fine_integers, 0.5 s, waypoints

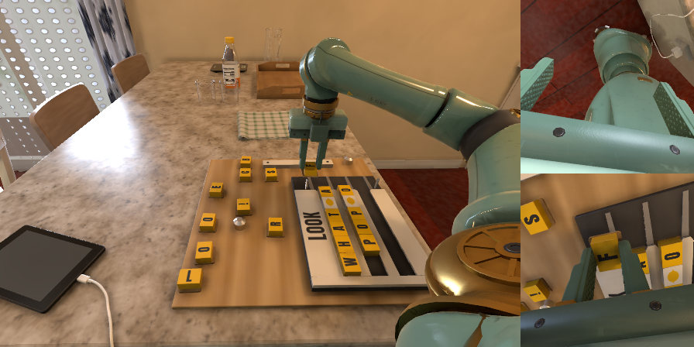R 413 -483 85, 1 1 -100, -73 -68 -1, 26. L 320 188 315, 0 0 -100, 0 -100 0, 110. Base. Head -45 36. Camera 154 -62 406, 57 -57 -59, -71 -71 0
41319,-48325,8546,-28720,12418,-14,2592,32006,18845,31488,-31401,7,30,11000,0,0,0,-7852,6284

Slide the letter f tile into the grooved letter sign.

36729,-54518,6425,-28958,11839,-33,0,32021,18879,31479,-31398,7,24,11000,19,-10,2,-7845,6286
